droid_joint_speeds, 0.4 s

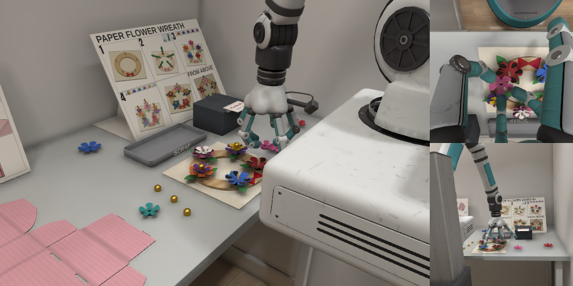R joints 30 22 137 0 20 -65, 366 -174 68, 0 0 -100, 82 58 0, 33, tips 0 -26 133, 99 -32 140, 14 19 133, -14 19 133, -104 -34 137. Torso joints 705. Base. Camera 16 496 442, 53 -72 -45, -80 -60 3

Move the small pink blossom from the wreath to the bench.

[0.50, 0.09, -0.34, 0.01, 0.25, -0.40, 0.88, 0.000, 0.000, 0.000, 0.000, 0.000, 0.000, 0.000, 0.000, 0.000, 0.000, 0.000, 0.000, 0.000, 0.000, 0.000, 0.000, 0.000, 0.000, 0.000]
